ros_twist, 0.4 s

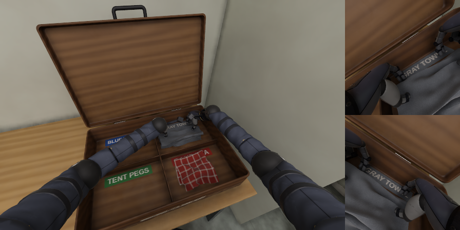R 695 -112 32, -5 14 -99, 94 35 1, 40, tips 15 21 124, 24 73 125, 7 78 126, -10 41 66, -22 39 59. L 644 44 32, 5 -14 -99, -97 -26 -1, 39, tips 15 -20 124, 24 -73 125, 6 -76 126, -10 -41 66, -22 -39 60. Base. Head 0 45. Camera 133 0 686, 71 0 -71, 0 -100 0

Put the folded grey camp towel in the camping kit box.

right_twist: {linear: {x: 0.001, y: 0.000, z: 0.025}, angular: {x: 0.03, y: -0.07, z: 0.02}}
right_gripper: {position: 0.040}
right_thumb: {thumb_x: 0.000, thumb_y: 0.000, thumb_z: 0.000}
right_index: {index_x: 0.000, index_y: 0.000, index_z: 0.000}
right_middle: {middle_x: -0.001, middle_y: -0.011, middle_z: -0.003}
right_ring: {ring_x: 0.000, ring_y: 0.000, ring_z: 0.000}
right_little: {little_x: 0.000, little_y: 0.000, little_z: 0.000}
left_twist: {linear: {x: 0.001, y: 0.000, z: 0.026}, angular: {x: 0.01, y: -0.08, z: 0.00}}
left_gripper: {position: 0.040}
left_thumb: {thumb_x: 0.000, thumb_y: 0.000, thumb_z: 0.000}
left_index: {index_x: 0.000, index_y: 0.000, index_z: 0.000}
left_middle: {middle_x: 0.000, middle_y: 0.005, middle_z: -0.003}
left_ring: {ring_x: 0.000, ring_y: 0.000, ring_z: 0.000}
left_little: {little_x: 0.000, little_y: 0.000, little_z: 0.000}
cmd_vel: {linear: {x: 0.000, y: 0.000}, angular: {z: 0.000}}
head: {pan: 0.00, tilt: 0.00}
